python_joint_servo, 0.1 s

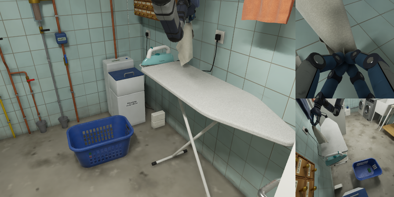R joints -30 43 102 0 -99 1, 536 309 1235, 63 36 -69, 61 33 73, 5, tips 0 -10 147, 10 0 147, -1 11 147, -3 0 144. Torso joints 667. Base. Camera -662 -754 1466, 54 70 -47, 79 -62 -2
arm.servo_j([-0.524, 0.747, 1.787, 0.004, -1.721, 0.017])
arm.gripper.move(0.005)
arm.move_thumb(0.000, -0.010, 0.147)
arm.move_index(0.010, 0.000, 0.147)
arm.move_middle(-0.001, 0.011, 0.147)
arm.move_ring(-0.003, 0.000, 0.144)
torso.move(0.667)
base.move(0.000, 0.000, 0.000)

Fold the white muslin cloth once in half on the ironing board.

arm.servo_j([-0.487, 0.783, 1.706, 0.005, -1.684, 0.039])
arm.gripper.move(0.000)
arm.move_thumb(0.000, 0.005, 0.138)
arm.move_index(-0.010, 0.000, 0.134)
arm.move_middle(0.000, -0.009, 0.135)
arm.move_ring(0.010, 0.000, 0.136)
